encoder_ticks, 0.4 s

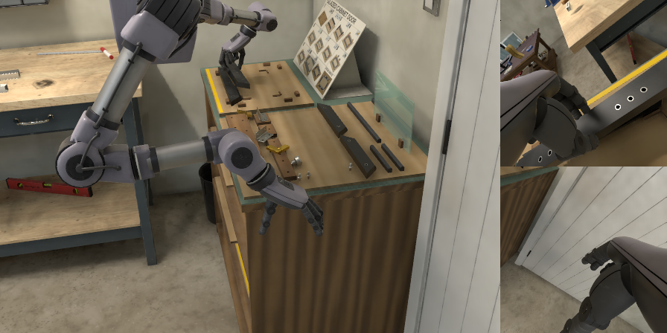R joints -42 14 136 0 -58 8, 259 -317 93, -1 -10 -100, 100 5 -1, 96, tips 15 -12 123, 26 105 124, 5 106 125, -16 106 122, -40 102 103. L joints -2 58 58 51 -107 162, 178 728 84, 0 0 -100, 99 17 0, 30, tips 15 -24 124, 22 -68 125, 5 -68 125, -12 -43 55, -28 -40 51. Torso joints 598. Base. Camera 134 -1317 843, 4 86 -51, 100 -7 -4
1569,2210,3596,2049,1391,2143,96,15,-12,123,26,105,124,5,106,125,-16,106,122,-40,102,103,2029,2704,2707,2628,830,3886,30,15,-24,124,22,-68,125,5,-68,125,-12,-43,55,-28,-40,51,598,0,0,2048

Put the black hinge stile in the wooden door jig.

1565,2212,3597,2048,1391,2145,96,15,-12,123,26,105,124,5,106,125,-16,106,122,-40,102,103,2021,2706,2712,2635,831,3890,15,20,-64,107,20,-47,118,5,-47,116,-12,-44,55,-28,-40,51,598,100,7,2017
